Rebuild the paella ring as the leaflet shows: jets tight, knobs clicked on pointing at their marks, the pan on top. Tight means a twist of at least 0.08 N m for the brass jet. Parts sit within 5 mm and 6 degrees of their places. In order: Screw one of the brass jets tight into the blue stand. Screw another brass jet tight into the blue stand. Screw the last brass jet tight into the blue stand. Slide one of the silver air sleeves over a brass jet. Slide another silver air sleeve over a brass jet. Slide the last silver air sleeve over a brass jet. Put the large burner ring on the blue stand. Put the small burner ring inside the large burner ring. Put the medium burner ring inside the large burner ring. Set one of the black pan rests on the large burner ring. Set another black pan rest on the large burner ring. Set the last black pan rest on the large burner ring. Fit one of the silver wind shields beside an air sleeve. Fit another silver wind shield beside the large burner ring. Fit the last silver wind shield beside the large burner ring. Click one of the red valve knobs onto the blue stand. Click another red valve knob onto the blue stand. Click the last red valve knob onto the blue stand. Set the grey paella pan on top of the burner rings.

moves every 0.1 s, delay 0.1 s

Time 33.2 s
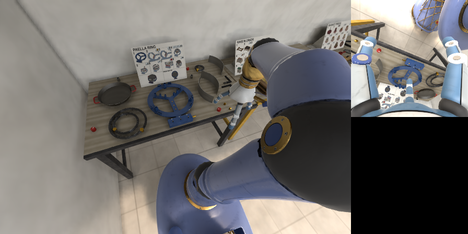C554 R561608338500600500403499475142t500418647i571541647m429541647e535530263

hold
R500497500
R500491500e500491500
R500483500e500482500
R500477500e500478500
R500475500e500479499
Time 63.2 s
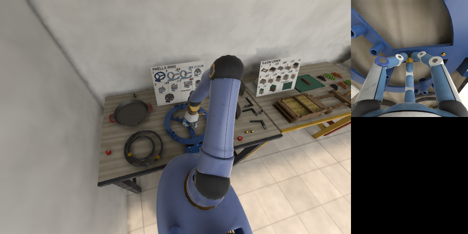C554 R526691374500600500453500412012t500486646i512506646m488508646e536558334

R500500500500556500500
R499500499500556500500
R500499500500556500500e478499499
R500499500500556500500
R500500500500556500500
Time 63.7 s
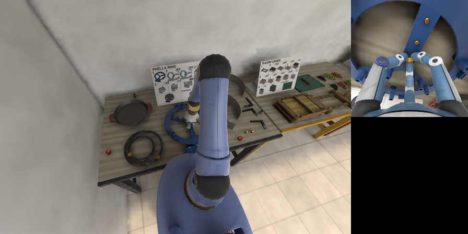C554 R526691373499600500400499500011t500487646i512506646m488507646e526557334

R500500500499556500500
R500499500499556500500
R500500500500555500500
R500500500500555500500i483493490m513489491
R500500500500556500500
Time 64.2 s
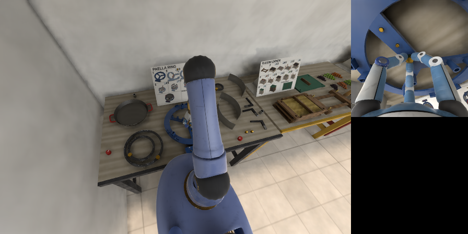C554 R525691373499600500453499588011t500487646i512506646m488508646e516558334

R501499500500556500500e478505498
R501499500500555500500
R501499500500556500500
R501499500500556500500
R500499500500555500500
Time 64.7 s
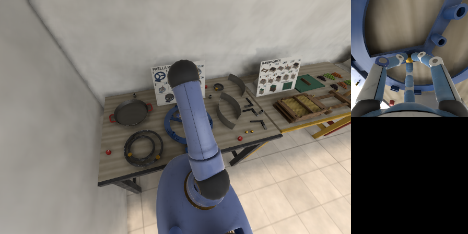C554 R525691374499600501556500583011t500487646i512506646m487507646e505561333

R500499500500555499500
R500499500500555499500e477511497
R500499500500556500500
R501499500500556500500
R501499499500554500500
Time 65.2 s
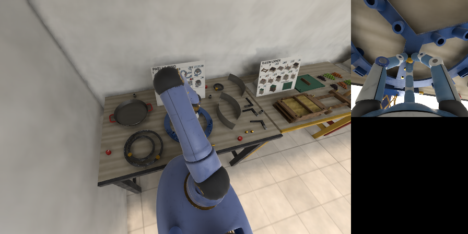C554 R525691375500600500600500491011t500487646i511507646m487507646e494566332

R500499499500546500500e483510497
R500499499500536500500t500510495i488494493m511492494
R500499499500520499500t500503498i496498498m504497498
Rt500499500i501500500m499500500
Rt500499500i501501500m499501500
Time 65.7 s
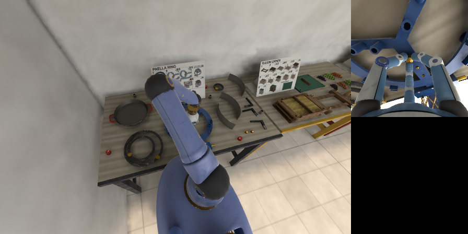C554 R526691375501600500565500424013t500486647i512506646m487507646e486571331

Rt500499500i501501500m498501500
Rt500498500i501502500m498501500
Rt500497500i503502500m497502500
Rm498501500
Rt500497500
Ri501501500
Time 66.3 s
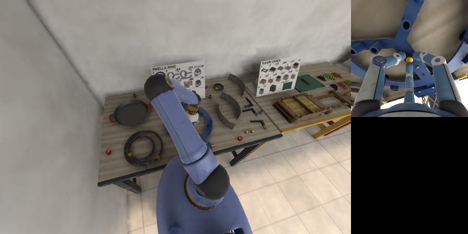C554 R526691374501600500566500425022t500481647i516509647m483509646e486571331

R500500500500498500500i501501500
R500500500500486500500m500501500
R500500500500471500500
R500500500500456500500
R500500501500447500500
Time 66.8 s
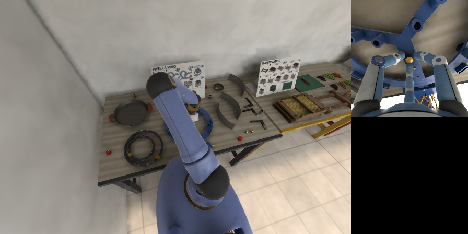C554 R526691374501600500586499449023t500480647i517510647m483510646e488570331

R501500500500444500500
R500499500500442500500e518490502
R500499500500442500500
R500500500500443500500
R500500500500443500500
